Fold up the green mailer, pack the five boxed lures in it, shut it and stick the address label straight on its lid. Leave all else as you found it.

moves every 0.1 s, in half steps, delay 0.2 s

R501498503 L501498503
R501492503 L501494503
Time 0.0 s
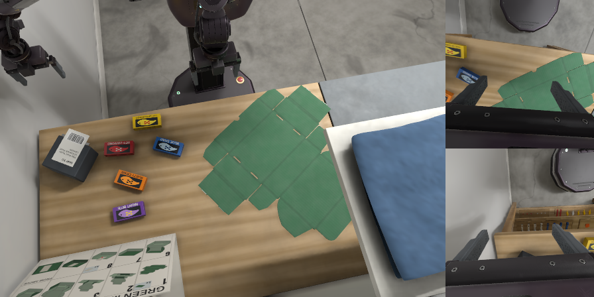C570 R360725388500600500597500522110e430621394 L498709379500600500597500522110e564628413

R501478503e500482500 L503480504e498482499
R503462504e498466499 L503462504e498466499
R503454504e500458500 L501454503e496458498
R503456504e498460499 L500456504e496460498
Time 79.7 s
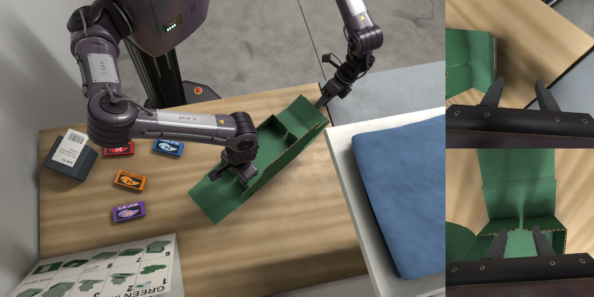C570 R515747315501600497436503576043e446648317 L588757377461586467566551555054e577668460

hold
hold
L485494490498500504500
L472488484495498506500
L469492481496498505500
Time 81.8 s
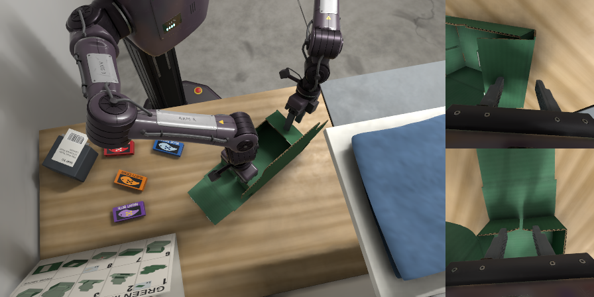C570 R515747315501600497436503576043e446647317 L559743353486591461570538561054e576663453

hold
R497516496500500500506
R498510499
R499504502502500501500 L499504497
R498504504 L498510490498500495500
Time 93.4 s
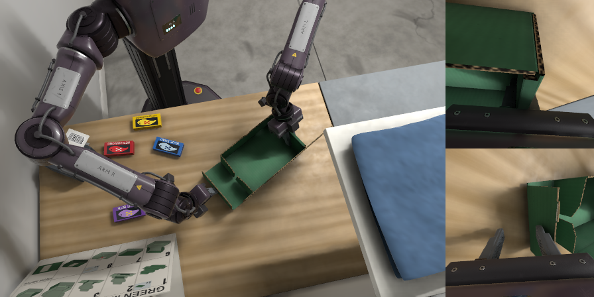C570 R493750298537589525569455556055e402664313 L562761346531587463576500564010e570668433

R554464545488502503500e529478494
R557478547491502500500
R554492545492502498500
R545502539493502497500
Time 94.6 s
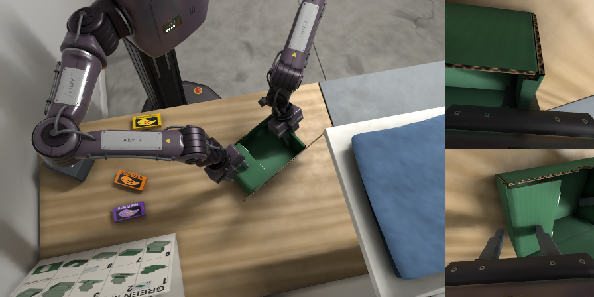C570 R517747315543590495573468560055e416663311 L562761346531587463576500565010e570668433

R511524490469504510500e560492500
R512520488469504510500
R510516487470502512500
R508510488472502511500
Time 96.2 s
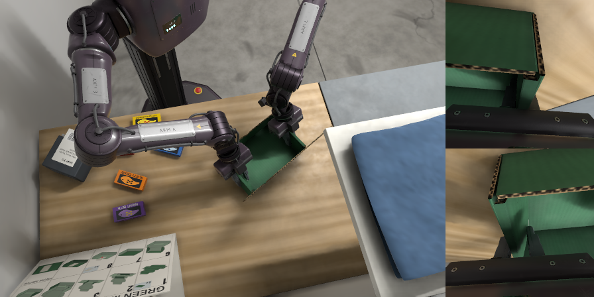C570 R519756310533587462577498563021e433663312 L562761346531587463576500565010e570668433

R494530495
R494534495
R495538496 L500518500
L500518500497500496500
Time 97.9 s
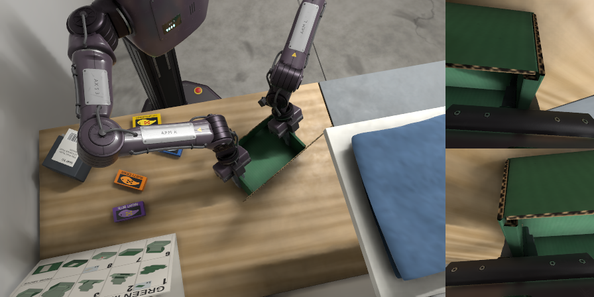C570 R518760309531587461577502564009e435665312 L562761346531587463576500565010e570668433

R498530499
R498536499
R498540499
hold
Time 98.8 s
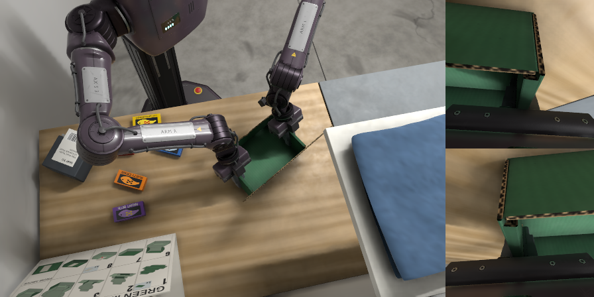C570 R518760309531587461577502564009e435665312 L562761346531587463576500565010e570668432

hold
R501530498
R503530499495502497500
R504528500497502492500
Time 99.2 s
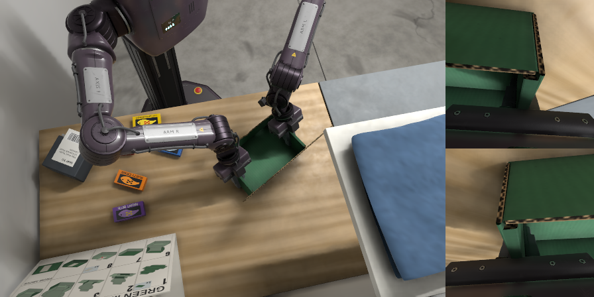C570 R518761310528588462577503564013e437665312 L562761346531587463576500565010e570668433

R504528500499502493500
R503528499495502496500
hold
hold
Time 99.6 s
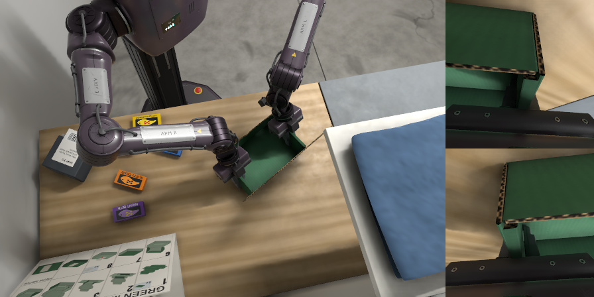C570 R518761310530588463577500564013e435666312 L562761346531587463576500565010e570668433

R501512498495502497494 L500508500497500496492
R501498498 L500498500
R503494499 L500496500
R504496502495500496500 L503496504
R508500520 L507496517496500498504
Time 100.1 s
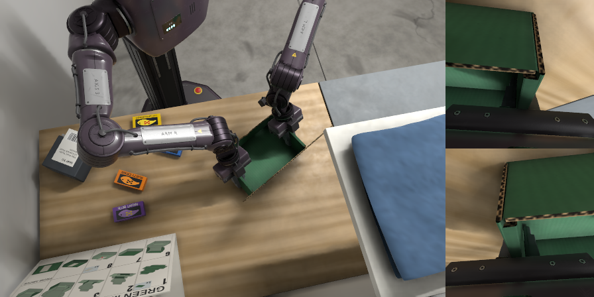C570 R518760310530588463578500563013e434665312 L563761346531587463577500564009e570668433

R517502535e533502505 L517496530
R520502541e542502509 L520498536e511490532
R521502539498500499497 L520500536
R513502524 L512500521
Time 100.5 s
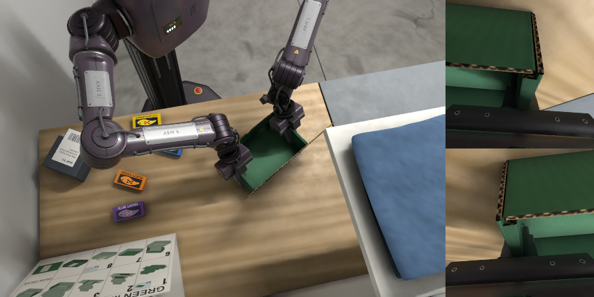C570 R521760313531587462577500563009e439665313 L565760350532587462577500564009e573666439

R504502511
hold
hold
hold
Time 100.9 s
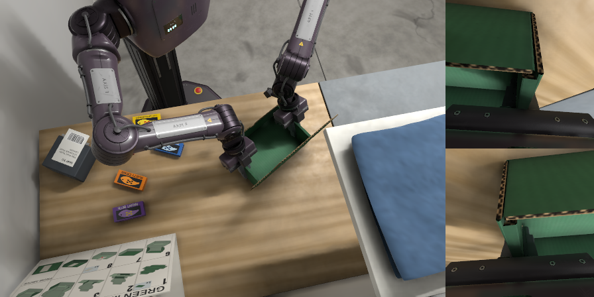C570 R523760317531587461577500563009e441666313 L568760354532587462577500564009e574666442

hold
R498502504500500500540 L497498501498498499540
R498502504500500500540 L497498501498498499540
R499502502500500500540 L498498499498498499540
R499502502500500500540 L498500499498498499539
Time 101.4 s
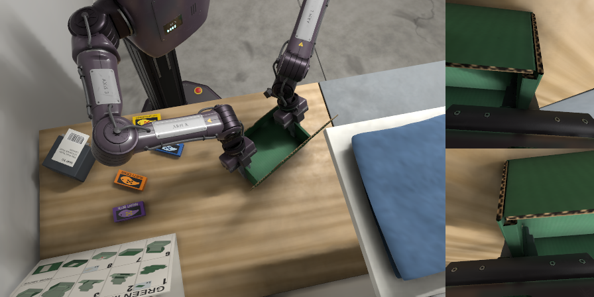C570 R523760317531587462577500564009e441666313 L567760354532587462577500564012e574666442

R499502502498500499540 L499502502
R501500503499500497540
R500500504499500497534
hold
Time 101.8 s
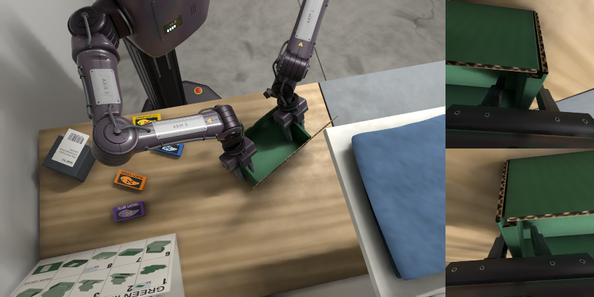C570 R523760317531587462577500564049e441666313 L567760354532587462576500565051e574666442

hold
hold
hold
hold
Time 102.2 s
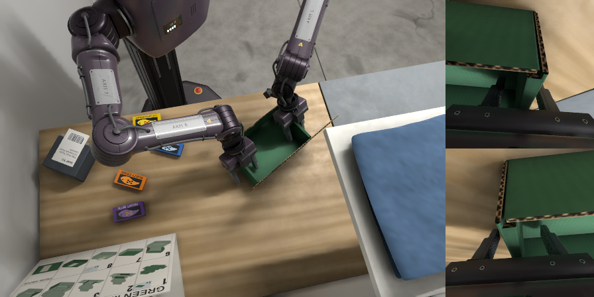C570 R523760317532587462577500564070e441666313 L567760354532587462576500565051e574666442

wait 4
R496482505501500503500 L498482504502502501500
R491446509505500504500 L495450506504502502500
R489412515508502506500e491456500 L490420513507502503500e500458504
R482394525511502510500e492444503 L483404521512502508500e499448511
R463400518514498513500e473450501 L488402534515502511500e500450518
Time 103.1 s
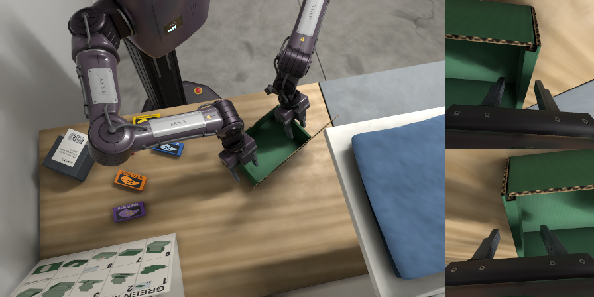C570 R522750319529589465577500563070e439660313 L566751355530589464577500564051e574661443

R436422499515496514500e441464494 L502416547517504515500e502458532
R412454480513490510500e407484491 L512438550515520511500
R396484468507482508500 L516462541511544505500
R387502464503476504500 L517476535505560503500
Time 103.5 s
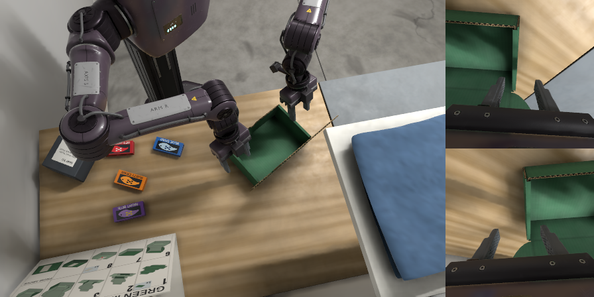C570 R509733319522594475575500566070e426652312 L566733364519594472582500558051e575651452

R387506464501476503500 L517480535504564502500
R386508466501476503500 L518480537502564501500
R388510466501476503500 L518480537502564501500e498492541
R386510466501476503500 L518480537502564501500e496488531
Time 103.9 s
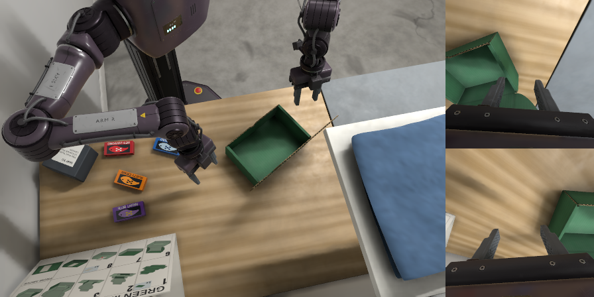C570 R487734312524595480563501578070e403656314 L570728370506595470598500520051e576651462

R385508463501476503500 L518480537502566501500e496490522
R385508463501476503500 L513484528502550501500
R387506464501476503500 L507492514502524501500
R392506466501476503500
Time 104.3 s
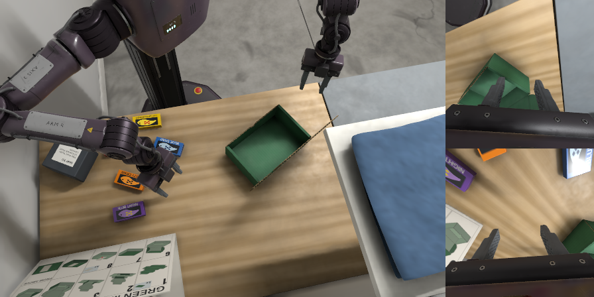C570 R459736303526596486546500589070e370667332 L574724378490596472595501469051e575649472

R402506469501478503500
R421504476501482503500
R448500484499488502500e486496520
R472500493499494502500e495490506
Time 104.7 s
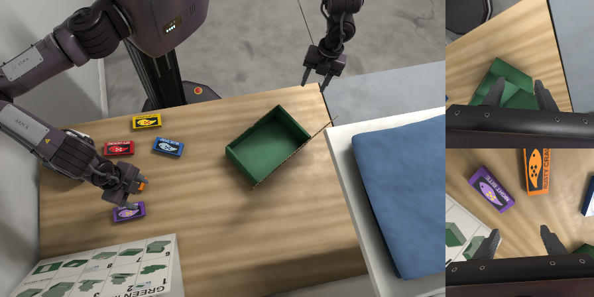C570 R437737295527596492530500595070e359671344 L574723379489596473594501466051e575649471

R489500499e501492498
Re502496496
hold
hold
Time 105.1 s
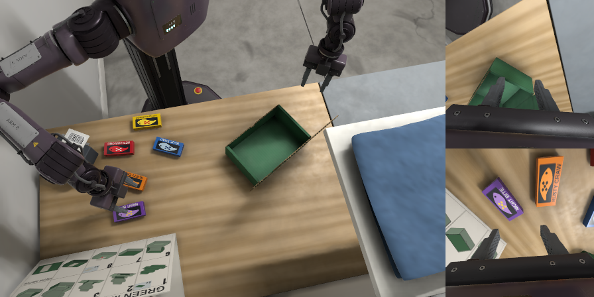C570 R433738294526596492528500596070e358669346 L574724379489596473594501466051e575649471

hold
hold
L500500504
R500496504 L501500507
hold
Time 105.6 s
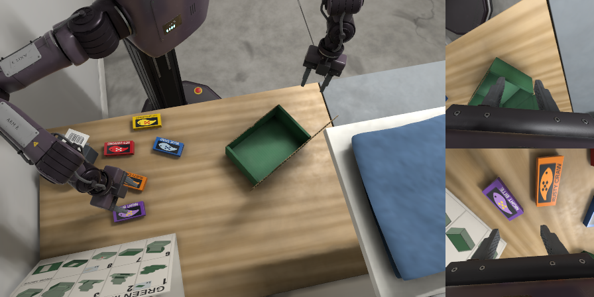C570 R433738294526596492528500596070e358669346 L574724379489596473594501466051e575649471

L499498506
hold
hold
hold
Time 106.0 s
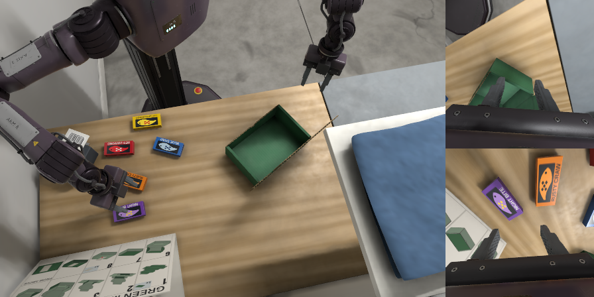C570 R433737295526596492528500596070e358669346 L574723379489596473594501466051e575649472

B498506500
B494518500
B489531500
B485541500
B482550500
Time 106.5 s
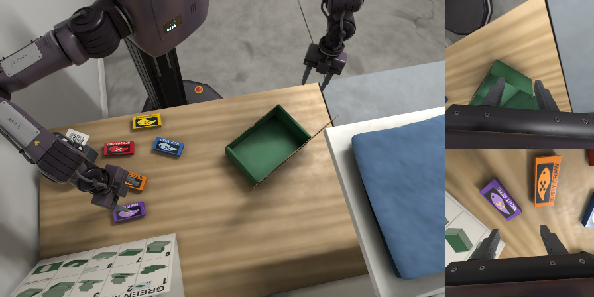C570 R435738298526596493528499596070e361669353 L576723383489596474594501466051e578649479

B480555500
B480556499
B480554499
B482549500
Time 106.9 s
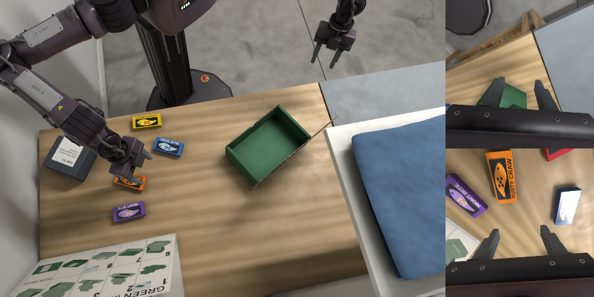C570 R446737322526596492528500596070e372669376 L587723407489596473594501466051e589649502

B485541500
B489531500
B494518500
hold
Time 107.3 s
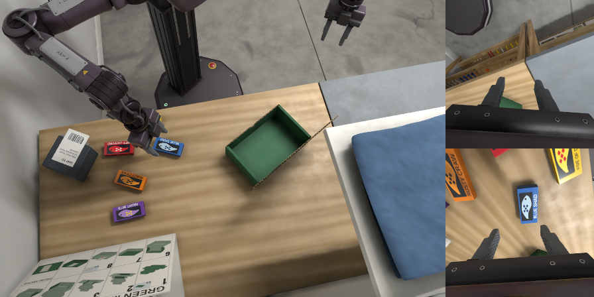C570 R456737341526596492528500596070e381669393 L597724426489596473594501466051e598649519

hold
hold
hold
hold
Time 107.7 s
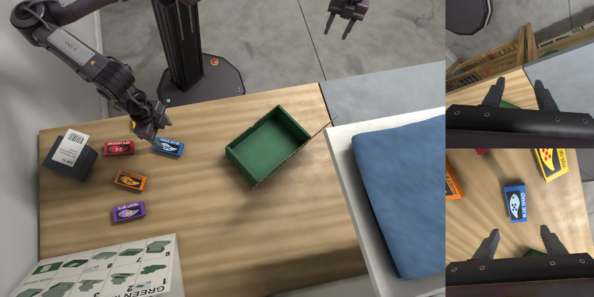C570 R457738343526596493528500596070e382669395 L598724427489596473594502466051e599649520

hold
hold
hold
hold
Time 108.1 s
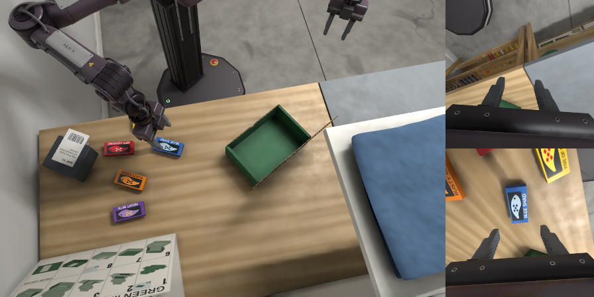C570 R457737344526596492528500596070e382669395 L598723428489596473594501466051e599649521

hold
R499504502 L493498492
R499512502 L487498476
R500524500e502488496 L475500450
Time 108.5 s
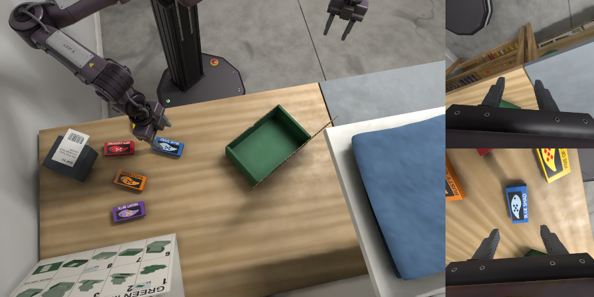C570 R457738343526596492528500596070e382669395 L598723427489596473594501466051e599649520

R500532500 L465500426
R499522502 L454500410
L447498402
R498498504 L447496397e474492392
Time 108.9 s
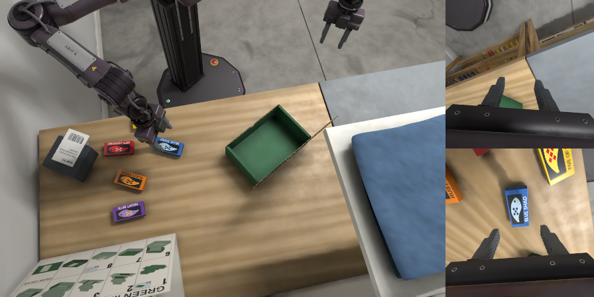C570 R457743343526596493528500596070e382668394 L591724414489596473594502466051e598648504

L448498400e465496392
L453498407e461502401
L460498421e460502417
L471498444e467500440
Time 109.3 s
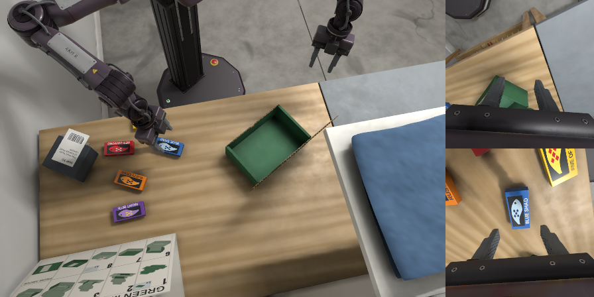C570 R457744343526596492528500596070e382668395 L580724391489596474594502466051e591647481

L484498468
L494498488
hold
hold
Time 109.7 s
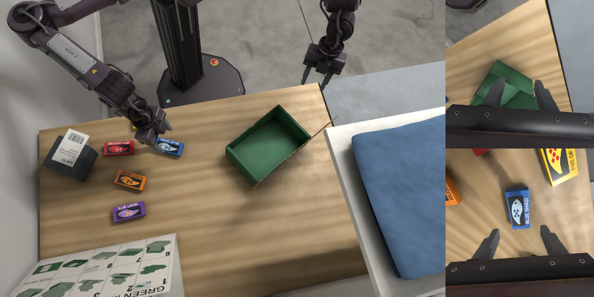C570 R457744343526596492528500596070e382668395 L574724379489596474594502466051e586647473

hold
R499506502
R499516502500498500500
R501530503
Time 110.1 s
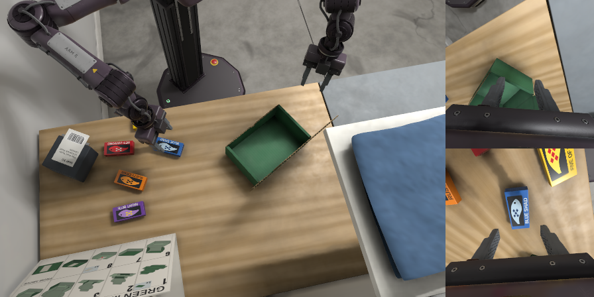C570 R457744343526596492528500596070e382668395 L574724379489596473594501466051e586647473

R502544501498498499500
R501556503
R501558503
R501548503
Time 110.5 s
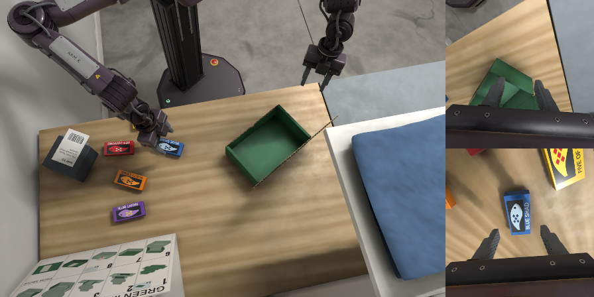C570 R457752343526596493527500596070e383667393 L574724379489596473594501466051e586647473

R499536502
R499518502
hold
L498498504
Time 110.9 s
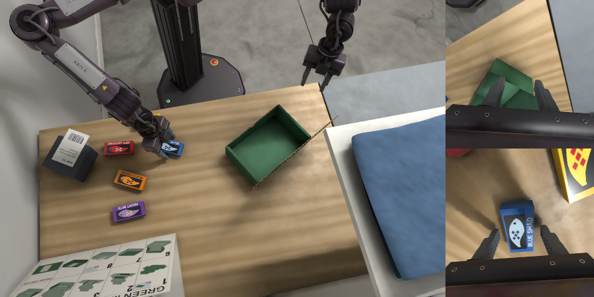C570 R457763343526596493527500596070e384667391 L574724379489596473594501466051e586647473

hold
R501498503500498500464
hold
hold
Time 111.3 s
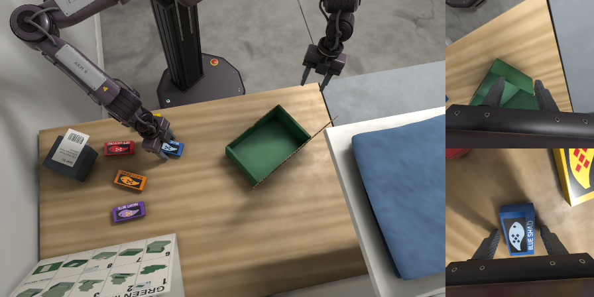C570 R457763343526596492526500596070e384667391 L574724379489596473594501466051e586647473

hold
hold
hold
hold
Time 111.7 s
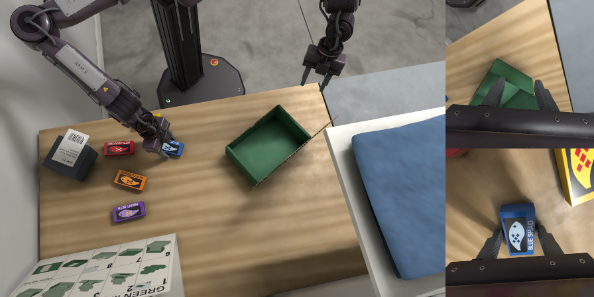C570 R457763343526596493526500597053e384667390 L574724379489596473594501466051e586647473

hold
R499492502
R499464502
R501432503
R505408504500502500500
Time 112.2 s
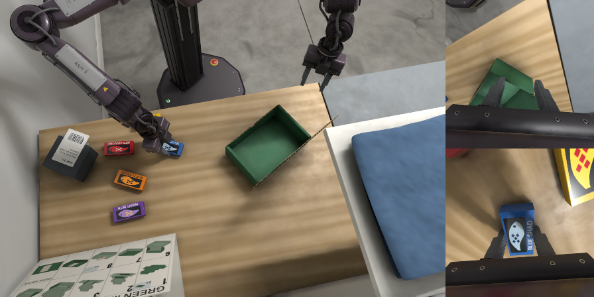C570 R457761343526596493526500597044e384667392 L574724379489596473594501466051e586647473

R516400503500504500500e501508503
R543420503500508500500
R573448504502514501500
R599476505502518501500
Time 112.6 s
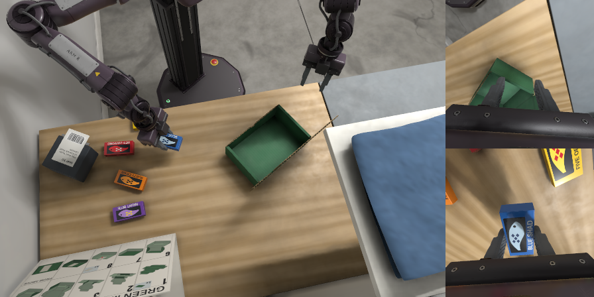C570 R460742343527596491528501596044e383667392 L574724380489596473594501466051e586647473

R615492504500522500500
R619498506498524499500
R618498508498524499500
R618496508501524498500
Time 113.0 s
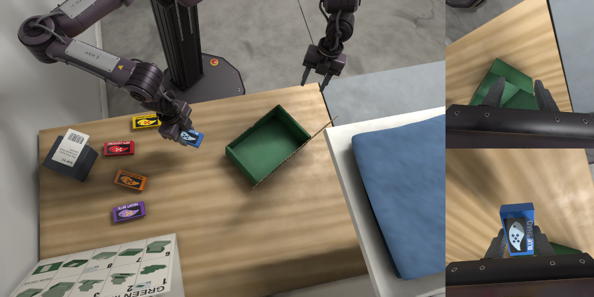C570 R482738343524596488542500591044e399665375 L574724379489596473594501466051e586647473

R619496506501524498500e618486443
R619498506498522499500e624486453
R619496506498522499500e627492465
R619496506500524500500e635494478
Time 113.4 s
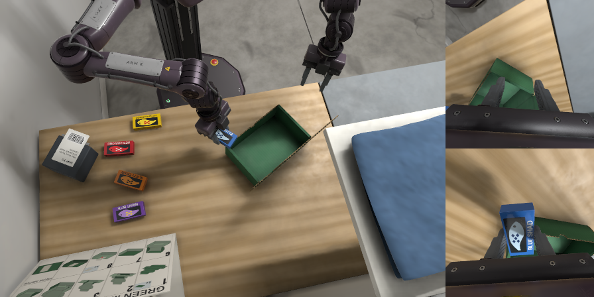C570 R509738344522596484558500581044e424663362 L574723379489596473594501466051e586647473

R617496505498524499500e633496490
R610502506498522499500e627498503
R598512504498518499500
R563538503498512499500
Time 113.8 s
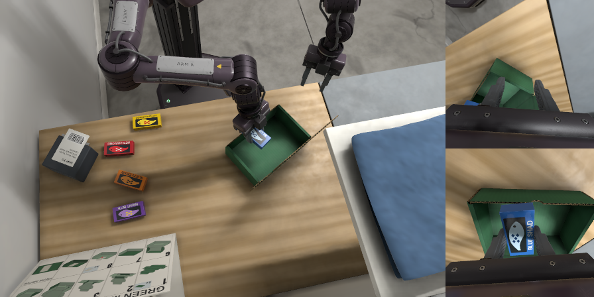C570 R535738344519596480572500570044e453662360 L574724379489596473594501466051e586647473

R525564503
R502580501
R496580500501500498500
R496564503
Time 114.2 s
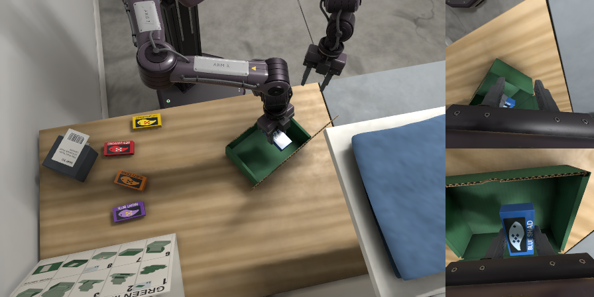C570 R548748344517596478577501564044e463668362 L574724380489596473594501466051e586647473

R498544504
R498522504
hold
hold
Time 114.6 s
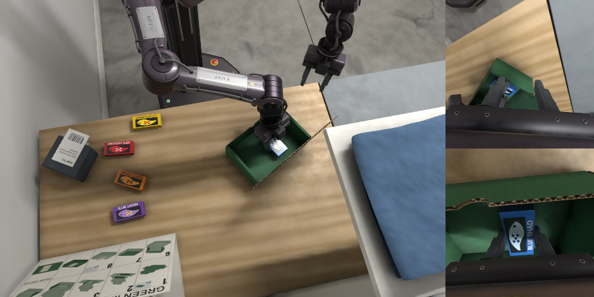C570 R547761344518596479577500564044e464673362 L574724379489596473594501466051e586647473

hold
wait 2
R501498503500500500526
hold
hold
